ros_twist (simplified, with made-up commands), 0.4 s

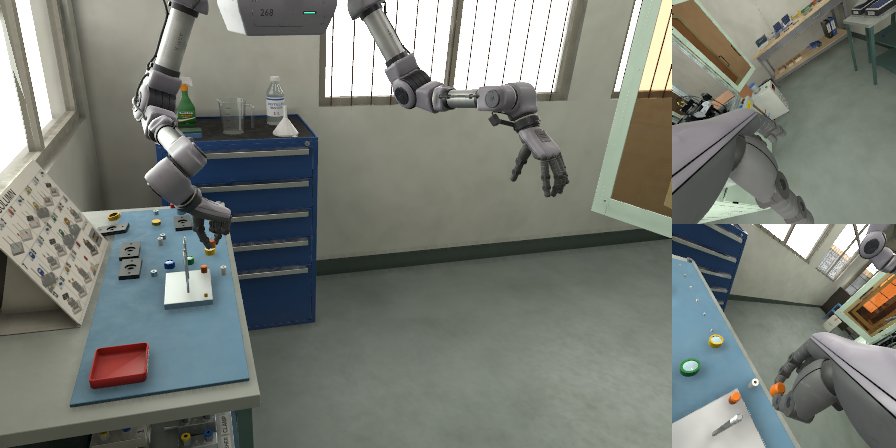R 276 -300 123, -2 3 -100, -25 97 3, 3, tips 13 33 124, 21 57 125, 5 45 63, -12 42 56, -28 39 51. L 592 425 266, 0 0 -100, -100 0 0, 96, tips 15 12 123, 26 -105 124, 5 -106 125, -16 -106 122, -40 -102 103. Base. Camera 1429 -627 703, -79 46 -41, 49 87 3

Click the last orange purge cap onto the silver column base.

right_twist: {linear: {x: 0.162, y: -0.094, z: -0.091}, angular: {x: 0.00, y: 0.00, z: -0.09}}
right_gripper: {position: 0.000}
right_thumb: {thumb_x: 0.004, thumb_y: 0.002, thumb_z: 0.000}
right_index: {index_x: 0.000, index_y: 0.000, index_z: 0.000}
right_middle: {middle_x: 0.000, middle_y: 0.000, middle_z: 0.000}
right_ring: {ring_x: 0.000, ring_y: 0.002, ring_z: 0.000}
right_little: {little_x: -0.001, little_y: 0.002, little_z: 0.000}
left_twist: {linear: {x: 0.000, y: 0.000, z: 0.000}, angular: {x: 0.00, y: 0.00, z: 0.00}}
left_gripper: {position: 0.096}
left_thumb: {thumb_x: 0.000, thumb_y: 0.000, thumb_z: 0.000}
left_index: {index_x: 0.000, index_y: 0.000, index_z: 0.000}
left_middle: {middle_x: 0.000, middle_y: 0.000, middle_z: 0.000}
left_ring: {ring_x: 0.000, ring_y: 0.000, ring_z: 0.000}
left_little: {little_x: 0.000, little_y: 0.000, little_z: 0.000}
cmd_vel: {linear: {x: 0.000, y: 0.000}, angular: {z: 0.000}}
